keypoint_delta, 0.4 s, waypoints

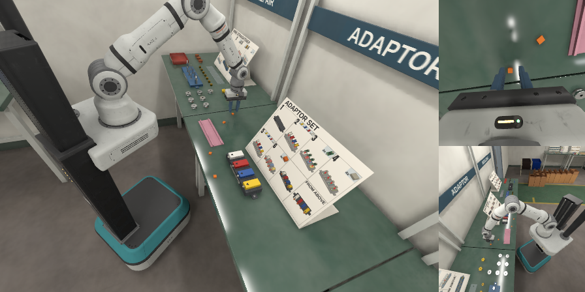R 127 635 944, 0 100 -1, -97 -1 -26, 29. Base. Camera 1480, 5 70 71, 100 -7 0

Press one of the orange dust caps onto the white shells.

R499521521503500499501501505 B500500500
